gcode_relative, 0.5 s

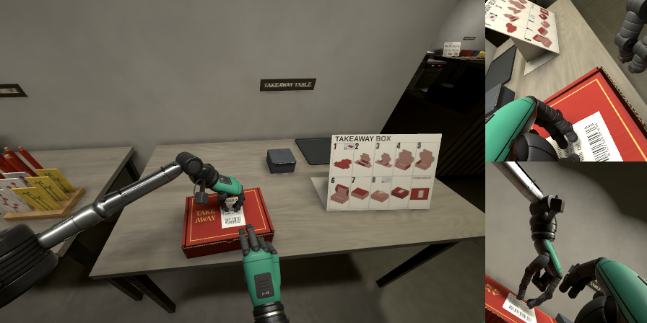R 328 -38 921, 85 7 -52, 52 5 85, 49, tips 15 15 125, 24 78 125, 6 79 125, -10 40 66, -22 39 60. L 465 -1 889, -3 3 -100, -19 98 3, 12, tips 15 -33 124, 24 -61 126, 6 -60 126, -10 -40 66, -21 -39 60. Base. Head -5 35. Camera 119 -7 1366, 77 -7 -63, -9 -100 1

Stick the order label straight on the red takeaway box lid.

T1 G91 G1 X0.0 Y0.0 Z0.0 A0.0 B0.0 C0.0 S49.4
T2 G91 G1 X-1.1 Y-0.2 Z-10.9 A0.0 B0.0 C0.0 S12.1
